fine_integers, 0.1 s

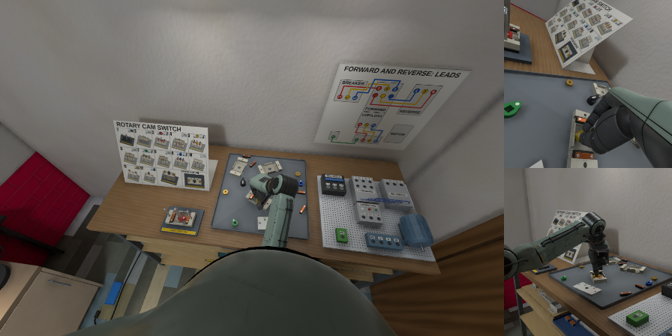R 560 84 23, 0 0 -100, 70 71 0, 0, tips 20 45 149, 22 68 150, 8 52 90, -14 48 80. Base. Camera 103 15 833, 60 13 -79, 21 -98 0
56002,8353,2250,-11873,-29078,72,0,1972,4534,14860,2181,6766,15024,795,5223,8966,-1361,4845,7992,0,0,0

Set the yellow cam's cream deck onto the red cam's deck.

55959,8548,2141,-12443,-28837,73,0,2088,4586,14858,2175,6794,15031,796,5224,8978,-1360,4845,8004,-1,-1,0
